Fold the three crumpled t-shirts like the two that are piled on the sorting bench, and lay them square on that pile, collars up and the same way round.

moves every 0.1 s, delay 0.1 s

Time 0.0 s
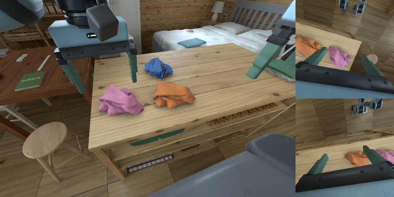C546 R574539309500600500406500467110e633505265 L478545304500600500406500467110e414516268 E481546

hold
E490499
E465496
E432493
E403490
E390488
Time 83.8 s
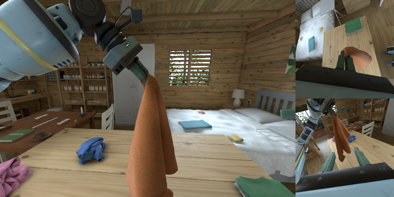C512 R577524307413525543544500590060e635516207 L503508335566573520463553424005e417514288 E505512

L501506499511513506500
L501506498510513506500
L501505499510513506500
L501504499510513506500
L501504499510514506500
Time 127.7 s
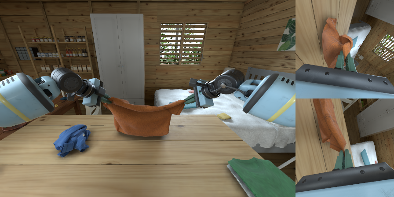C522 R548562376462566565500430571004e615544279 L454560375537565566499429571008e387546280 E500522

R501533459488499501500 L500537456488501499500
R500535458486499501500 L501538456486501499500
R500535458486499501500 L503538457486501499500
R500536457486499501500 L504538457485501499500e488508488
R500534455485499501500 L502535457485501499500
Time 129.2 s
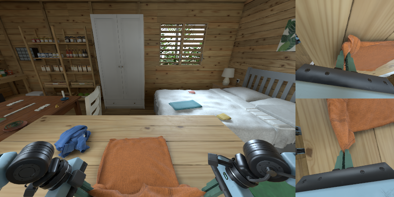C522 R549614303458590509499489599004e637559254 L454614302542590510499489599008e365562254 E500522

R499517459493500500500 L499517460493501500500
R500513468494500500500 L499513470494500500500
R501509478496500500500 L499510480496500500500
R501505488 L500506490
R500501496499500500500 L500502497499500500500
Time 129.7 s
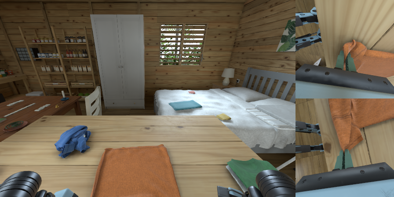C522 R549621285458591500500499600004e640562248 L454622285543590501499499600008e362564248 E500522

L500500500
hold
L500500500
E500505
E500526
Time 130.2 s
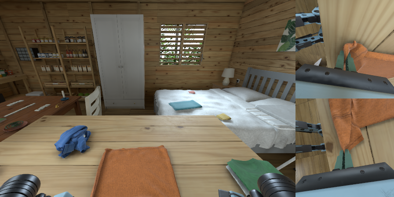C522 R549621285458591500500500600004e640561249 L454622285543590501499500600008e362564249 E500522

E500558
E500590
E500609
E500609
E500588
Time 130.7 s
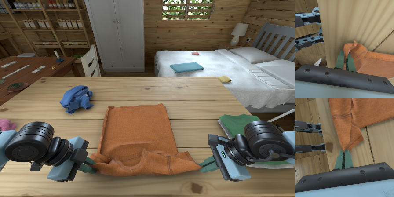C547 R549612288458591500500500600004e640552251 L454613288543590500500500600008e362555252 E500547

E500554
hold
hold
hold
hold
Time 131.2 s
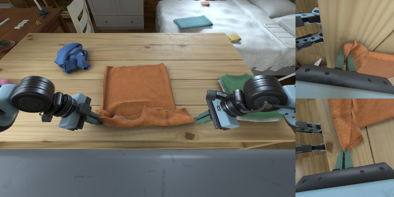C558 R549608290458591500500500600004e640549253 L454609290543590500500500600008e362552254 E500558

hold
hold
R500500500500500500540 L500500500500500500537
R500500500500500500540
R500500500500500500536
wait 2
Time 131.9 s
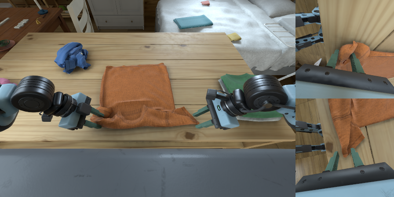C558 R549608290458591500500500600045e640549253 L454609290543590500500500600045e362552254 E500558

hold
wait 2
R504493500 L497492500
R509484499 L494483500
R513474498500499500500 L489473499
R513468497500498499500 L485467499499499501500
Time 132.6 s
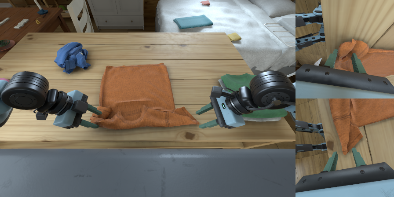C558 R552602290458591500500500600045e641546249 L451602290543590501500500600045e361549251 E500558

R511466498501494495500 L480463500499494505500
R509468498501489491500e496485511 L478463501498489509500
R506468499501486489500 L477465501498486511500e498483497
R504468499501485489500 L477467501498486511500
R503471500502486490500 L479471500498487510500
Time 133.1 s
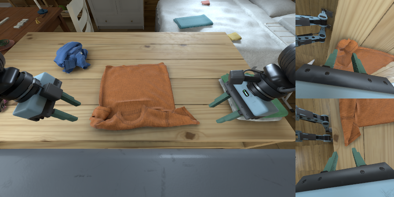C558 R557584289472596495480499598045e640538254 L439583290528596505480501598045e359540247 E500558

R502477500501488491500 L482478499498488509500
R501482500501491493500 L486484499498491507500
R501489500501494495500 L491489501499494505500
R501494501 L496494501499496503500
R501498501500499499500 L499498500
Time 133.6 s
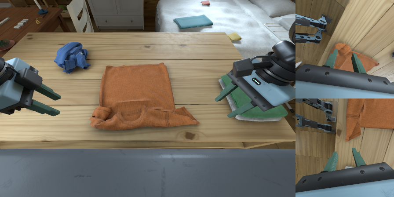C558 R558575289484599494466500594045e636534260 L433575290516598506466500594045e359537248 E500558

R500500500
hold
L500500501501500500504
R499499504500503501500 L501500504501499500500
R497498508500506501505 L503500508500496499500
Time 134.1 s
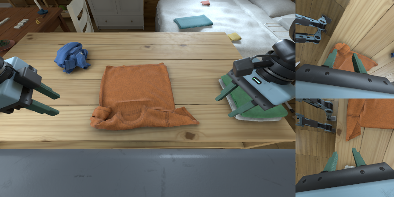C558 R558575289484598494467500594045e636534261 L433575291516598507465499594049e360537249 E500558

R495498513500510501500 L504500513500494499500
R493498517500513501500 L504500518501492499500
R492497521500516501500 L504500521501490499500
R491496524500517502500 L505500522501489499503
R491497526501518502500 L506501524501489499500
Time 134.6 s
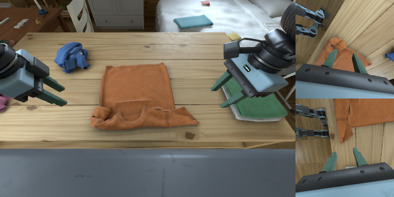C558 R554574299480598499491500600050e633533266 L435574300517598510450499587049e362537255 E500558

R491498526501518502504 L506501525501489498505
R492498526500518502500 L505501525502488498500e507497513
R492499526500518502500e491495511 L504500524502488499500
R490499525501518501500 L504500524502489499500
R489499524501517501504 L505500524501489498504
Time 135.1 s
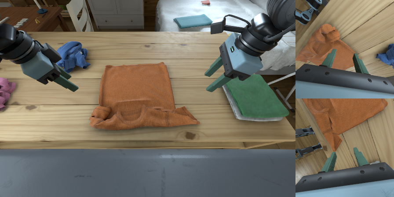C558 R549572313478597507525499597054e627531272 L438574313516597516433499574054e366536263 E500558

R488502524500517502500 L504503524501489499500
R489500526501518502500 L505500525502489499500
R489500527501518502500 L505499526502489499500
R489501527501518502500 L504499526501489499500
R489502528501518501500 L504501526502489499500
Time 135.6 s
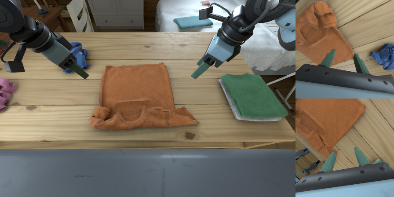C558 R543573327478597514556500583058e620531280 L441575327515597521419500559058e372536271 E500558

R489504528502517501505 L504503526502489499505
R489506528503517501500e484497513 L504506526502489499500
R489508528503518501500 L505508527503489499500
R488510529503518501497 L504511527503489499497
R488513530503518501500 L503513528503488499500
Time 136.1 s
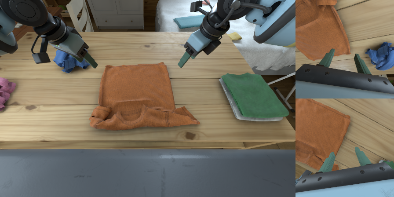C558 R537576342483596524580499560062e611530287 L443577341511595528409499541060e378538278 E500558

R488517528502517501500 L504518527503489499500
R488519527502517501500 L506519526503489499500e515505513
R487520529503518501500 L506520526502489499500
R486522530503518501500 L504520527502489500500
R485526529502517501500 L503523528502489500500
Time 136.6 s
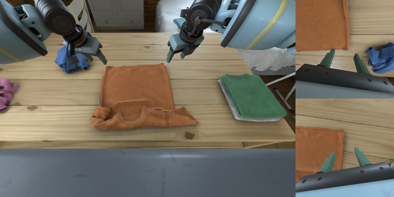C558 R530588358491594532595499531060e598535296 L445590356506594533402499521060e386543285 E500558

R486524529503517501500 L503521529503489499500
R488523526503516501500 L503520526503490499500
R489521523502514501500 L502517522503491500500
R491517519502511501500 L502514517502492500500
R494512515502508501500 L501510513501495499500
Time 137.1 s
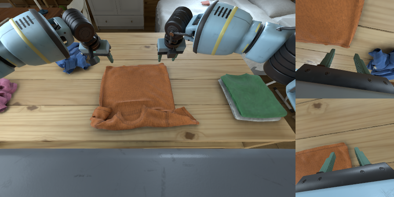C558 R524599372499593537600500504060e582541301 L447599369500593537400499502060e395548291 E500558

R497507507 L501505507501498499500
R499502502 L500502502501499500500
R500499500500500500500
hold
R500501500 L499501500e499496501
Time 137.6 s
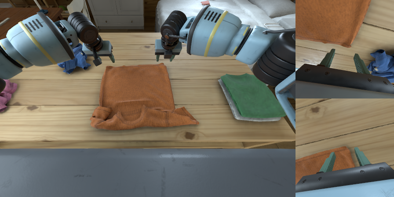C558 R523601374500593537600500500060e580543301 L447601371500592538400500500060e396549292 E500558

R499506500 L499506499
R499512500500500500503 L499510497499500500503
R499515500 L498514496
R499517499500500500495 L497517496
R498517499 L498517497500500500495
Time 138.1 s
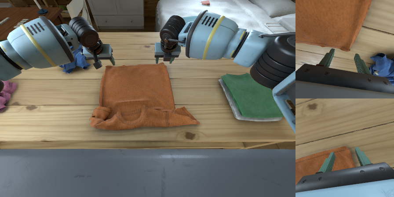C558 R522606373500593537600500500060e579545301 L446606369500593537400500500063e395550291 E500558

R498514499 L499515498
R499508499 L500509499
R500503500
hold
hold
hold
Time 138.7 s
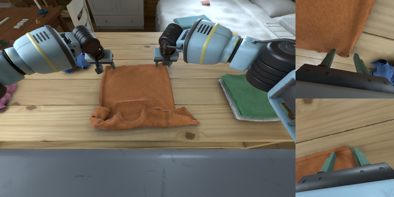C558 R522610373500593537600500501058e579547301 L446610369500593537400500500058e395552290 E500558

hold
R500500500 L500501500
R500501500 L500502500
R500503501 L500503501
R500503501
R500502501500500500471 L500502501500500500471
hold
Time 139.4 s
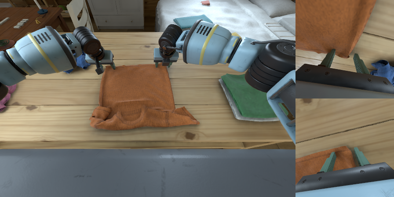C558 R522611373499593537600500501054e578548301 L446611369500593537400500500050e395552291 E500558

hold
hold
R500501500 L500501501
R501502501 L499502501
R501503501500500500490 L500503501500500500490
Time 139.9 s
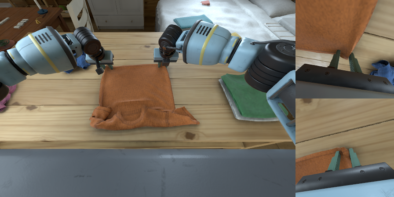C558 R522611374499593537600500501029e578548301 L446611369500593537400500500029e396553291 E500558

R500503501500500499490 L500503501500500500490
R500503501500501499490 L499503501499500501490
R501504501500501500490 L499503501499500501491
R501504501500500500491 L499503501500500500494
R502503500499500499495 L498504500500499500495
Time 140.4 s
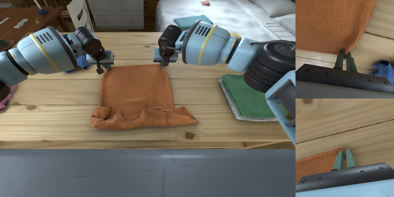C558 R521611374499592538600501500009e578548301 L446611370501593537400500501006e396553291 E500558

hold
R502504501
hold
hold
R502504501500500499490 L498504501499500501490
hold
